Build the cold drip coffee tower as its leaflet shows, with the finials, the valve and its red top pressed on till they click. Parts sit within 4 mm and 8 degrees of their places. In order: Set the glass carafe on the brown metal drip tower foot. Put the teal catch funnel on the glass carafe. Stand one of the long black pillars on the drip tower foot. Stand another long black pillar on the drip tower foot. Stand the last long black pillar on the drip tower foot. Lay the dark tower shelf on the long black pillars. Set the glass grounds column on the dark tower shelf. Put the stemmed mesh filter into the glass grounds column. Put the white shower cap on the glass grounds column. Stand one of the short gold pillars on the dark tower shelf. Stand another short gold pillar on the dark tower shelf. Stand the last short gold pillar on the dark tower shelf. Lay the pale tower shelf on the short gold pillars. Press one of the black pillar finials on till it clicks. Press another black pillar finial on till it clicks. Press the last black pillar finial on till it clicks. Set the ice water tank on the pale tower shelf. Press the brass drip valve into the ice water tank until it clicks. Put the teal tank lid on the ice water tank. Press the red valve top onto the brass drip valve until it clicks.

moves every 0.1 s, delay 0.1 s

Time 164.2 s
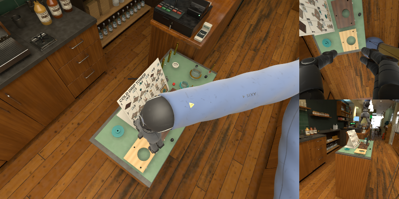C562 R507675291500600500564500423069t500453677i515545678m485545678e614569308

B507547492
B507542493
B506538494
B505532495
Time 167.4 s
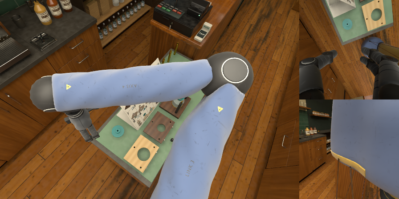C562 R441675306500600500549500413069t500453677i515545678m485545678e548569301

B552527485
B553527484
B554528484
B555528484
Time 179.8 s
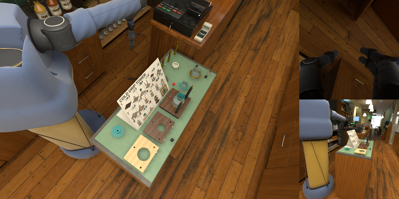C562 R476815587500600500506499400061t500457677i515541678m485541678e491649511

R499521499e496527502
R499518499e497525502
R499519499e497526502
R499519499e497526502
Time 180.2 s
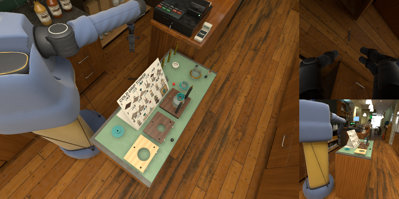C562 R476826587500600499506499400061t500457677i515541678m485541678e490660511

R500519499e497526502
R500521499e496527502
R499518499e497524502
R499518500e497524502
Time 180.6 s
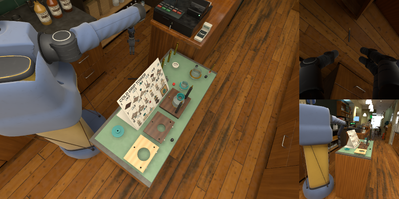C562 R476835587500600499506499400061t500457677i515541678m485541678e490670511

R500519499e497526502
R500521499e497527502
R499521499e497527502
R499521499e496527502
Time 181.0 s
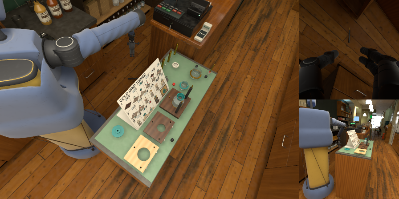C562 R476845587500600500506500400061t500457677i515541678m485541678e490679511

R500519499e497525502
R500519499e497525502
R499518499e497525501
R499516500e497523502
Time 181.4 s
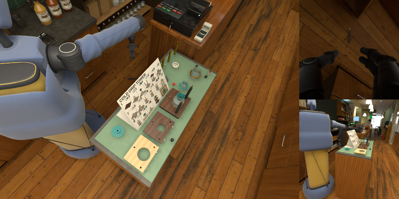C562 R476855587500600500506500400061t500457677i515541678m485541678e490689511

R500517500e497523502
R499520499e497526502
R500520499e497526501
R500518499e497524502
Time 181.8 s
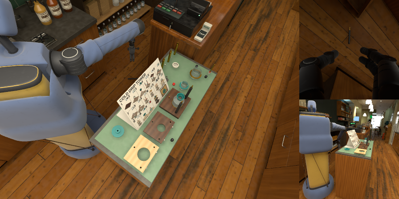C562 R476864587500600500506500400061t500457677i515541678m485541678e490698511

R500518499e497524502
R499520500e497527502
R499520499e497527501
R500517499e497523501
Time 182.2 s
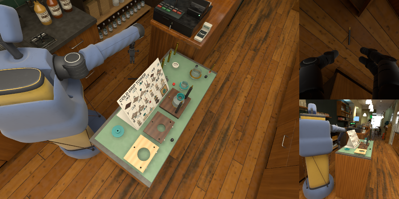C562 R476873587500600500506500400061t500457677i515541678m485541678e490708511

R500516500e497522502
R499518500e497524502
R499520499e497526502
R500520499e497526502
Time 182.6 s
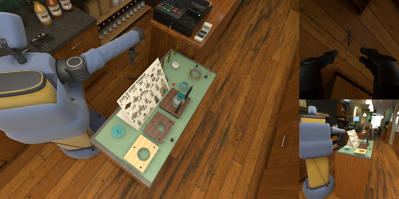C562 R476882587500600500506500400061t500457677i515541678m485541678e490717511

R500520499e497526502
R500519500e498526501
R500518500e498525501
R500517499e498524501
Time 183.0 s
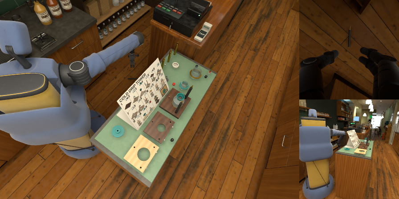C562 R476892587500600500506500400061t500457677i515541678m485541678e490726511

R499514499e499521501
R500511499e498518501
R500508499e497515502
R500505500
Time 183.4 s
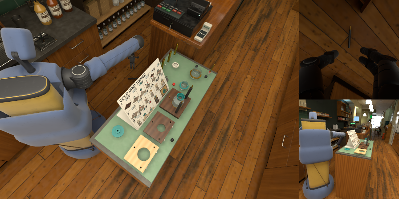C562 R476899587500600500506500400061t500457677i515541678m485541678e491734511

hold
hold
hold
hold
R500501499e498507501
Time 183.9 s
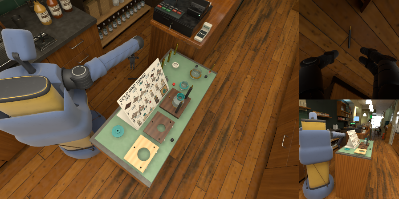C562 R476901587500600499506499400061t500457677i515541678m485541678e491736511

R500506499e498512501
R500512499e498518501
R499517500e498523501
R499522500e497527502
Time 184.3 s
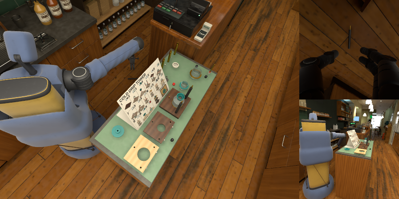C562 R476904587500600500506500400061t500457677i515541678m485541678e491739511

R500526499e496530502
R500526499e496530502
R500523500e496528502
R500519500e497526502
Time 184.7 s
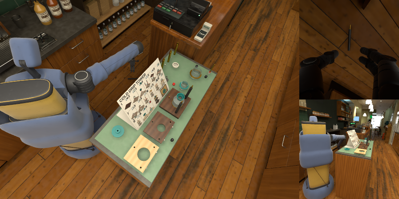C562 R476916587500600499506499400061t500457677i515541678m485541678e490750511

R500518500e498524501
R499519500e498525501
R499521499e497527501
R500520499e497525501
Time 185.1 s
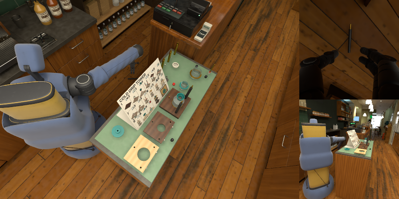C562 R476926587500600500506500400061t500457677i515541678m485541678e490760511

R500517500e498523501
R500518500e498524501
R500519500e498525501
R500516500e499523501
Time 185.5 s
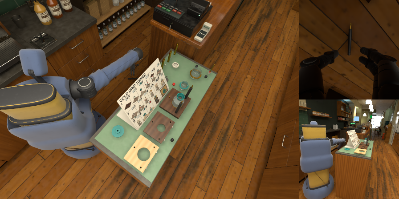C562 R476935587500600500506500400061t500457677i515541678m485541678e490770511

R500511500e499518500
hold
hold
R500499499
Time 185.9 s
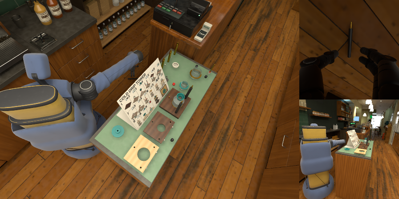C562 R476941587500600500506500400061t500457677i515541678m485541678e491776511

hold
hold
hold
Rt500496501i500504501m500504501
Rt500483504i500516503m500516503
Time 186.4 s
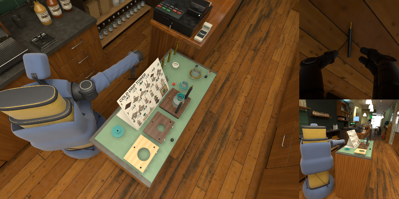C562 R476941587500600500506500400061t500457677i515541678m485541678e491776511

Rt500468504i500535503m500535503
Rt500458499i500538500m500538500
Rt500470497i500534496m500534496
Ri500519496m500519496
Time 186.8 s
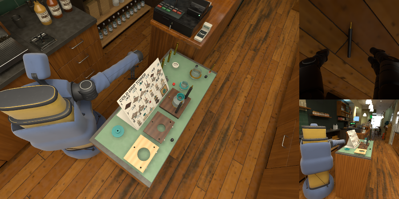C562 R476941587500600500506499400134t500421680i515577681m485577681e491776511

Rt500492498
hold
Rt500499500
R500500500t500504499i500495500m500495500
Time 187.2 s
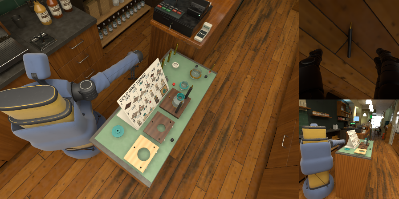C562 R476941587500600500506499400152t500409677i515590678m485590678e491776511

R500504500
R501508499t500509499i500490500m500490500e498516499
R502513499501500500500t500511500i500489500m500489500e500524497
R503518499501499500500t500510500i500489500m500489500e498527497
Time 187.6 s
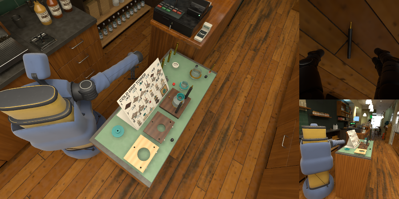C562 R477944587500600500506500400142t500417677i515582679m485582679e491778511

R502520499501499500500t500507500i500490500m500490500e496528498
R503520499t500505499i500490499m500490499e495527498
R503521499t500506500i500489500m500490500
R502521499t500507500i500489500m500489500
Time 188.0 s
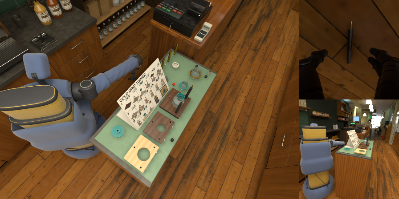C562 R478954587500600500507500400119t500427677i515568678m485568678e490789509

R502518500501499500500t500508500i500488500m500488500
R502515499t500508500i500489500m500489500
R501510499t500508500i500488500m500489500
R501505500t500508500i500488496m500488497
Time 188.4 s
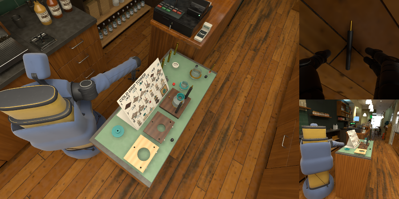C562 R479963586500600500508500400096t500436677i515555678m485555678e486795510

R500501500501500500500t500509500i500488492m500488493
Rt500509500i500488486m500488487
R500498499t500509500i500488486m500488485
Rt500511494i500489490m500489489
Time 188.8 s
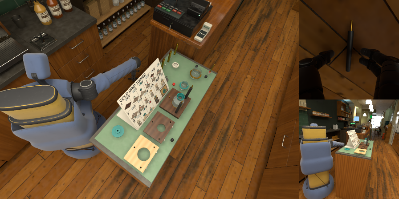C562 R479964587500600501508501400070t500446677i515538668m485539669e486797510

Rt500512489i500490495m500490494
Rt500512485i500498498m500498498
R500498500t500512487i500496499m500496499
Rt500510492i500498500
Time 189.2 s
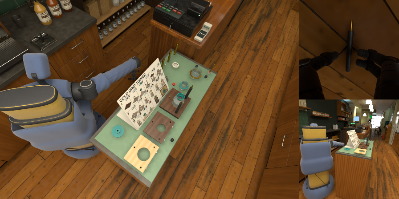C562 R479964586500600501508501400045t500462664i515529660m485529660e486797510

R500498500t500507497m500497500
Rt500501502i500499500m500499500
Rt500495503i500498499m500498499
Rt500499499i500499500m500499500
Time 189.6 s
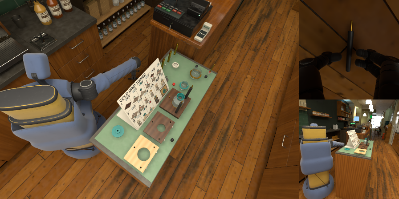C562 R479964587500600501508501400036t500469660i515527660m485527660e486797510

R500505500t500504498i500500501
R501513500t500506498i500501501m500500501
R501516499500501499500
R501515500
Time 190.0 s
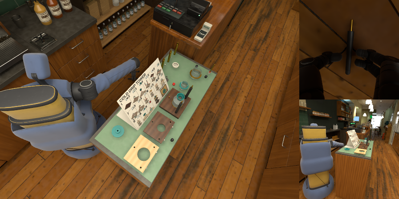C562 R479968587500600501508501400033t500471659i515526661m485526660e484800511

R500513500
R500511500
R500506500
hold
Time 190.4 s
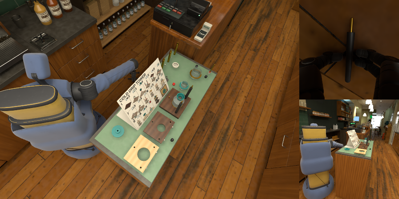C562 R480974586501600501507501400032t500472659i515526660m485526660e480805511

Rt500504500i500495500m500495500
hold
hold
Rt500503500i500495500m500495500
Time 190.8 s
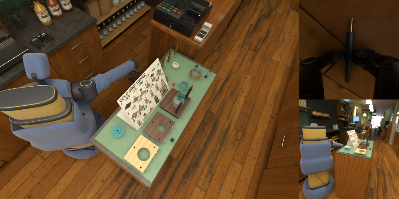C562 R480974587501600501507501400026t500475659i515523660m485523660e480806511

Rt500503500i500495500
Rt500503500m500496500
Rt500504500i500495501m500496501
Rt500504500m500496501
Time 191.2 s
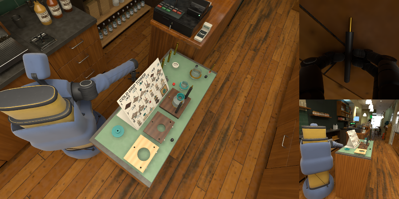C562 R480974587501600501507501400019t500477659i515519660m485519660e480806511

Rt500504500i500495500m500495500
Rt500499500i500499500m500495500
Rt500501499i500499499m500499499
Rt500503498i500497499m500498499
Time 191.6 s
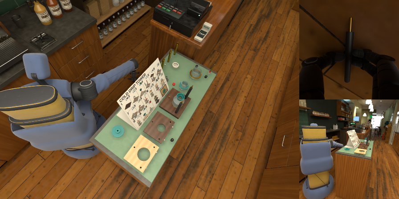C562 R480974586501600501507501400016t500478659i515517660m485516660e480806511

Rt500505498i500497499
Rm500497499
Ri500496499
R499498500m500496499
R499495500
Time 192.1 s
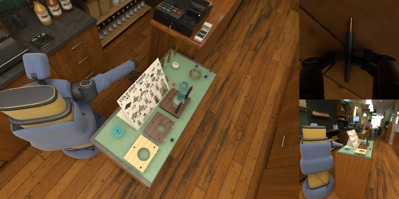C562 R480974586501600501507501400015t500480658i515517660m485517660e480806511

R499492501
R500490501
R500488500
R500486500
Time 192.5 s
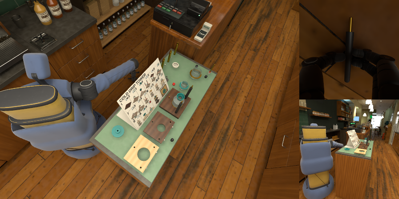C562 R479972587501600501507501400014t500480659i515516660m485516660e481804511

R500484500
R500483500
R500486500
R500491500
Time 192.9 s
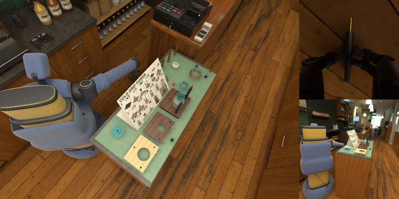C562 R479967587501600501507501400014t500480659i515516660m485516660e485799510

R500496500
hold
hold
R500497500
R500493500e496497503
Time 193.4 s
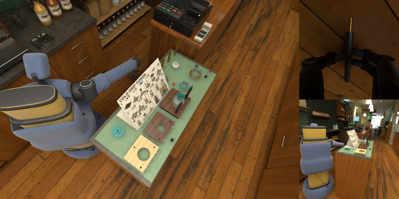C562 R479965587501600501507501400014t500480659i515516660m485516660e485798510

R500487500e496491503
R500480499e497488501
R500476499e498484500
R500474500e498482501
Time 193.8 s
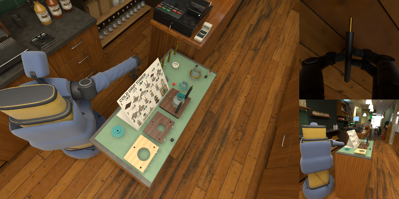C562 R479959587501600501507501400014t500480659i515516660m485516660e486793510

R500477500e497485501
R500478500e496485501
R499479499e495485502
R499477500e496483501
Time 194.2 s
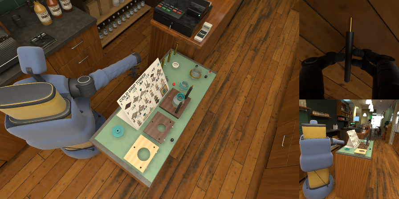C562 R479949587501600501507501400014t500480659i515516660m485516660e486784510

R500476500e497483501
R500478500e497485501
R500480499e496487501
R500479499e496485501
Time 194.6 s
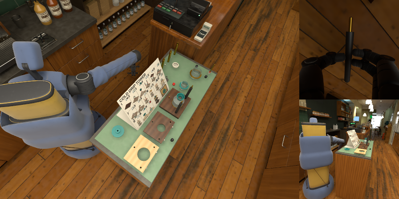C562 R479940587501600501507501400014t500480659i515516660m485516660e486774510

R500476500e496483501
R500477500e496484502
R500479500e496485502
R500481499e496488501
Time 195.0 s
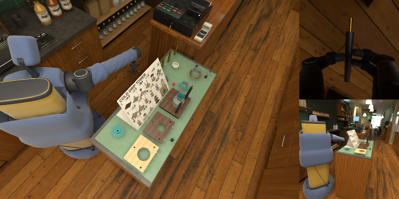C562 R479931587501600501507501400014t500480659i515516660m485516660e486765510

R499481500e495488501
R500485500e493490502
R500491499e494498502
Re496502501
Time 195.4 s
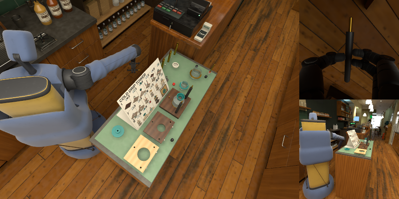C562 R479925587501600501507501400014t500480659i515516660m485516660e485758511

hold
hold
hold
hold
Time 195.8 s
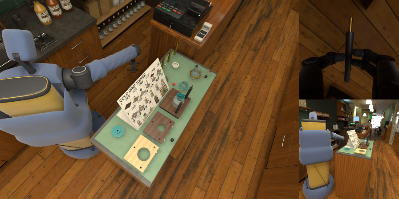C562 R479925587501600501507501400014t500480659i515516660m485516660e485758510

hold
R499494499e496501501
R499491499e496498502
R500487500e496494502
R500485500e496492501
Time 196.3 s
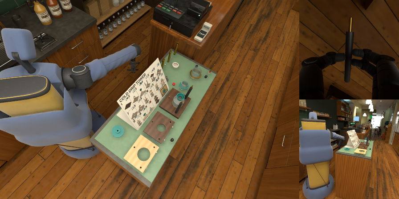C562 R479923587501600501507501400014t500480659i515516660m485516660e485756510

R500481500e496489501
R500479499e496486501
R500476499e497483501
R500473499e498481501
